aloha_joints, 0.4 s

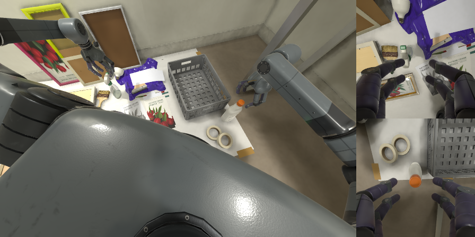R joints 56 43 -68 105 66 -94 12, 622 -151 299, 0 0 -100, 72 70 0, 83, tips 22 -52 176, 22 50 176, -22 50 176, -22 -50 176. L joints 20 100 -55 73 -69 62 -94, 420 730 273, 0 -1 -100, 42 -91 0, 56, tips 22 40 176, 22 -35 176, -22 -35 176, -22 35 176. Torso joints 80. Camera 99 27 879, 36 18 -92, 45 -89 0
[0.354, 1.747, -0.956, 1.281, -1.199, 1.073, -1.637, 0.37, 0.022, 0.040, 0.176, 0.022, -0.035, 0.176, -0.022, -0.035, 0.176, -0.022, 0.035, 0.176, 0.975, 0.744, -1.179, 1.832, 1.149, -1.643, 0.216, 0.55, 0.022, -0.052, 0.176, 0.022, 0.050, 0.176, -0.022, 0.050, 0.176, -0.022, -0.050, 0.176, 0.080]

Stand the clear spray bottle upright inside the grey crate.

[0.348, 1.734, -0.985, 1.202, -1.155, 1.059, -1.697, 0.32, 0.022, 0.034, 0.176, 0.022, -0.033, 0.176, -0.022, -0.033, 0.176, -0.022, 0.033, 0.176, 0.972, 0.755, -1.176, 1.839, 1.155, -1.648, 0.215, 0.56, 0.022, -0.052, 0.176, 0.022, 0.051, 0.176, -0.022, 0.051, 0.176, -0.022, -0.051, 0.176, 0.080]
